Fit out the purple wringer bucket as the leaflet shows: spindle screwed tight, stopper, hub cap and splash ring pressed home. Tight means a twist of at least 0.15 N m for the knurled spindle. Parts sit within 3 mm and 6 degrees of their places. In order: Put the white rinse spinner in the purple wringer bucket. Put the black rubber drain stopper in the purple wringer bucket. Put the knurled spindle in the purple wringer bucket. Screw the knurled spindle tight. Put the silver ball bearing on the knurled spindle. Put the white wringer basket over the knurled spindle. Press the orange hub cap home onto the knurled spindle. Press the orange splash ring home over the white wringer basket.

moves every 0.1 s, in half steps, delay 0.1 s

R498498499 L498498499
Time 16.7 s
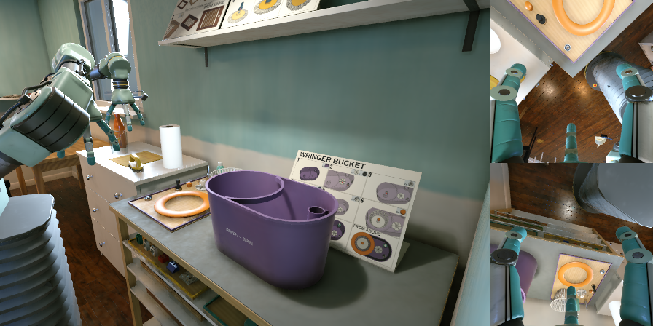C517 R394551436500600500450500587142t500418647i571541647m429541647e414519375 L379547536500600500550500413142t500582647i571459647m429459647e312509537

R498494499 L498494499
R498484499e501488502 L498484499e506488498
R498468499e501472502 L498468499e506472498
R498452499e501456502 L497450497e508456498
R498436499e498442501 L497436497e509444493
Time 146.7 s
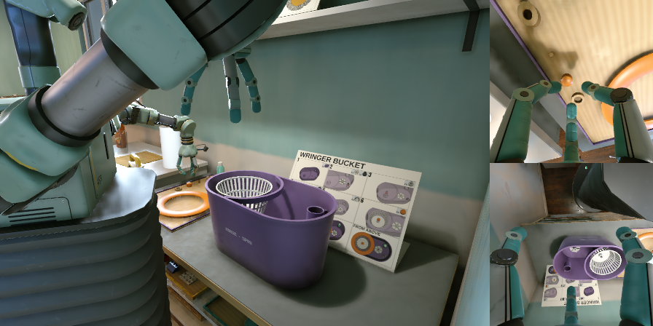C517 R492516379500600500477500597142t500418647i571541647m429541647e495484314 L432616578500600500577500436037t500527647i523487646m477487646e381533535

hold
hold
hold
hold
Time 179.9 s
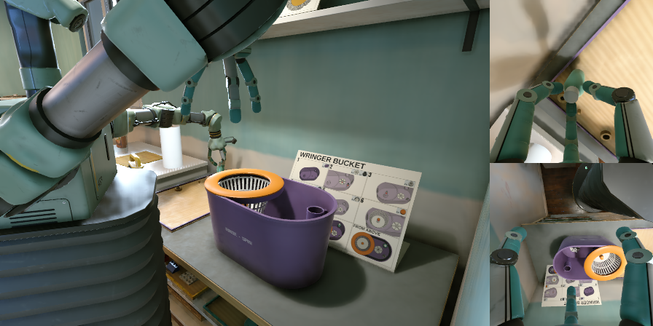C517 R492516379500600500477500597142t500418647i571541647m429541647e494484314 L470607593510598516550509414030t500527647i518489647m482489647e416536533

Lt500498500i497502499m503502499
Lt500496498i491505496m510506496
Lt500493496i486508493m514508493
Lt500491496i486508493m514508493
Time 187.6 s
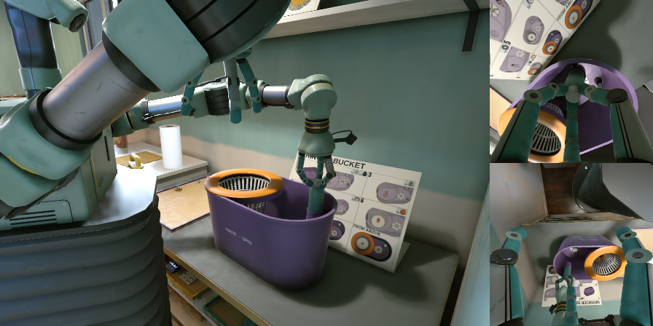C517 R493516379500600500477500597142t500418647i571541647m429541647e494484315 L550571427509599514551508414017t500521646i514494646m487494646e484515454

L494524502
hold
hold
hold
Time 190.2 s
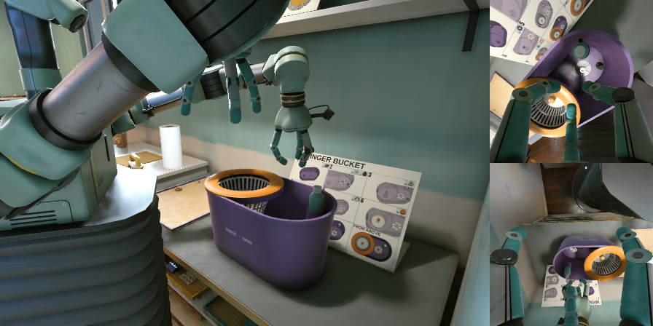C517 R492516379500600500476500597142t500418647i571541647m429541647e494484315 L534553429510598514551507414040t500528646i524486646m476487646e478504468

L447466504
L465476501
hold
hold
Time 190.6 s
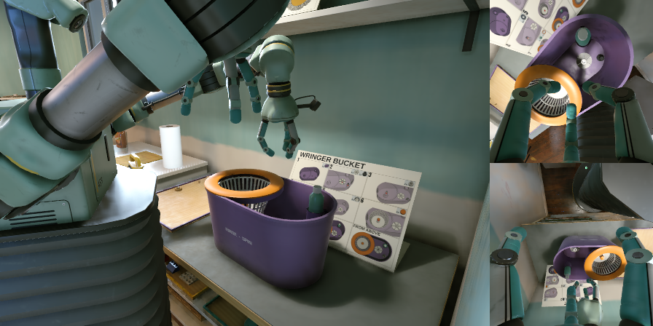C517 R493516379500600500477500597142t500418647i571541647m429541647e494484315 L526548429509599514551508414040t500528646i524486646m476487646e475499474

L494496502
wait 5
L500498500
hold
hold
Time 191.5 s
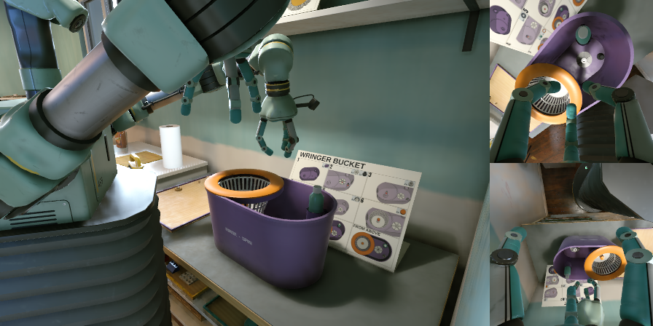C517 R493516379500600500477500597142t500418647i571541647m429541647e494484315 L525548430509599514551508414040t500528646i524486646m476487646e474499474

hold
hold
hold
hold
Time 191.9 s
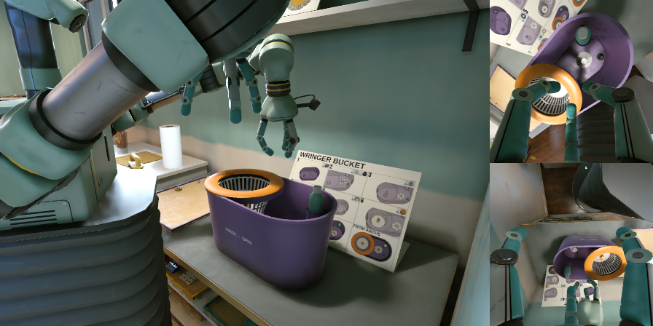C517 R493516379500600500477500597142t500418647i571541647m429541647e494484315 L526548429509599514551508414040t500528646i524486646m476487646e474499474

hold
hold
hold
hold
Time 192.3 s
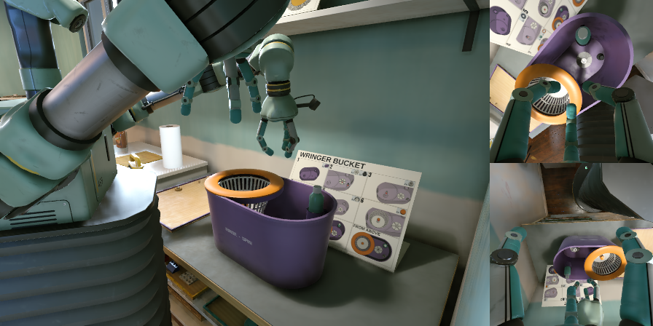C517 R493516379500600500477500597142t500418647i571541647m429541647e494484315 L526548429509599514551508414040t500528646i524486646m476487646e474499474

done
